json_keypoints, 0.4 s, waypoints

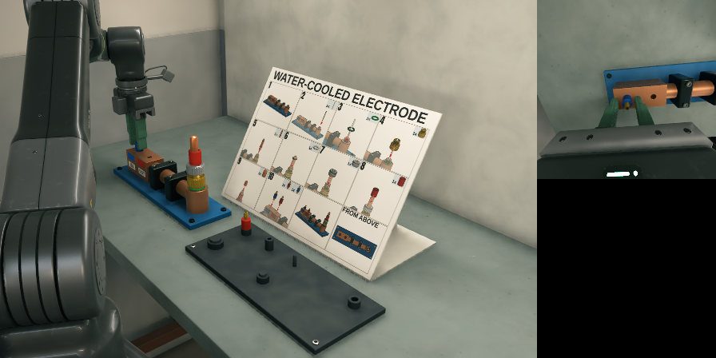R 554 523 84, 0 0 -100, -17 -99 0, 30. Base. Camera -155 -508 555, 68 60 -42, 66 -75 0
{"arm": {"points": [553.7, 522.6, 204.2, 558.2, 547.0, 84.2, 549.8, 498.1, 84.2]}, "base": [0.0, 0.0, 0.000]}

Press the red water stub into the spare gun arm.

{"arm": {"points": [553.9, 522.5, 216.2, 558.3, 546.8, 96.2, 549.9, 498.0, 96.2]}, "base": [0.0, -0.1, 0.000]}
